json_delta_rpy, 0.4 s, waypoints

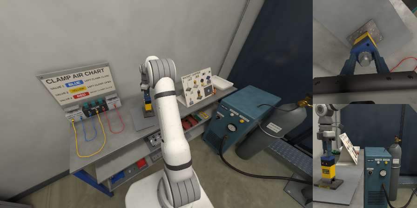R 677 -85 199, 0 0 -100, -78 63 0, 41. Camera 1 118 727, 69 -29 -66, -39 -92 0

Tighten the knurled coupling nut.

{"arm": {"position": {"x": -0.1, "y": -0.5, "z": -0.3}, "rotation": {"roll": 0.1, "pitch": 0.0, "yaw": 51.1}}}
